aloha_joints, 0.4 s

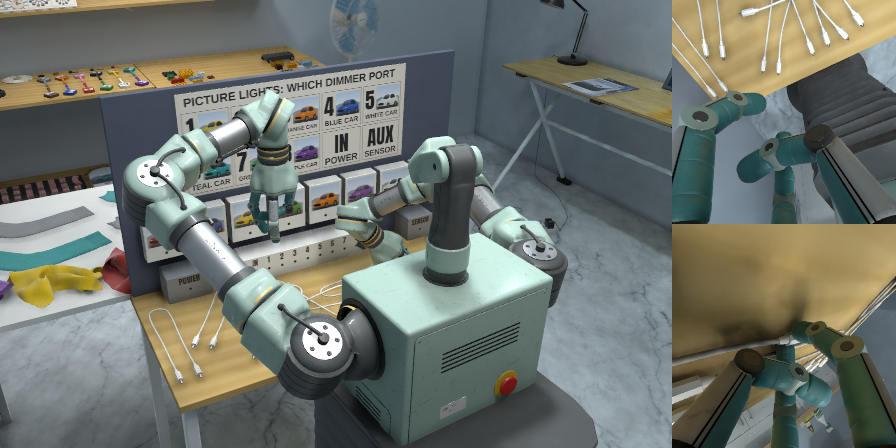R joints 97 23 -128 78 -132 119 -62, 526 -333 11, -18 -65 -74, -20 -71 67, 23, tips 0 29 102, 14 9 150, -11 8 151. L joints 119 24 -90 97 -104 121 -57, 444 80 287, 0 0 -100, 0 -100 0, 38, tips 0 -28 102, 23 -13 147, -23 -13 146. Torso joints 280. Base. Camera -626 583 924, 76 -45 -47, -51 -86 0
[2.077, 0.413, -1.575, 1.686, -1.811, 2.116, -0.990, 0.27, 0.000, -0.028, 0.102, 0.023, -0.013, 0.147, -0.023, -0.013, 0.146, 1.699, 0.404, -2.238, 1.363, -2.298, 2.070, -1.085, 0.16, 0.000, 0.029, 0.102, 0.014, 0.009, 0.150, -0.011, 0.008, 0.151, 0.280, 0.000, 0.000, 0.000]

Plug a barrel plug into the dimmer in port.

[2.078, 0.411, -1.576, 1.683, -1.811, 2.116, -0.992, 0.27, 0.000, -0.028, 0.102, 0.023, -0.013, 0.147, -0.023, -0.013, 0.146, 1.698, 0.413, -2.234, 1.375, -2.301, 2.060, -1.075, 0.05, 0.000, 0.028, 0.102, 0.010, 0.007, 0.149, -0.005, -0.006, 0.146, 0.279, 0.000, 0.000, 0.000]
